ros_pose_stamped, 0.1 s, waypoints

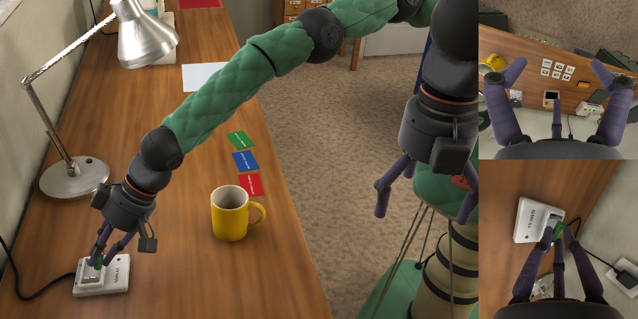R 786 -532 73, 54 -26 -80, 83 31 46, 21. L 576 -70 306, 0 0 -100, 0 100 0, 102. Camera 1062 11 704, -63 -49 -60, -61 79 -1
right_pose: {position: {x: 0.7861, y: -0.5317, z: 0.0728}, orientation: {x: 0.584, y: 0.748, z: 0.064, w: 0.309}}
right_gripper: {position: 0.0208}
left_pose: {position: {x: 0.5760, y: -0.0698, z: 0.3055}, orientation: {x: 0.000, y: -1.000, z: -0.001, w: 0.001}}
left_gripper: {position: 0.1020}

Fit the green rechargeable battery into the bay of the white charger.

right_pose: {position: {x: 0.7954, y: -0.5451, z: 0.0688}, orientation: {x: 0.580, y: 0.745, z: 0.065, w: 0.322}}
right_gripper: {position: 0.0001}
left_pose: {position: {x: 0.5761, y: -0.0692, z: 0.3055}, orientation: {x: 0.000, y: -1.000, z: 0.000, w: 0.001}}
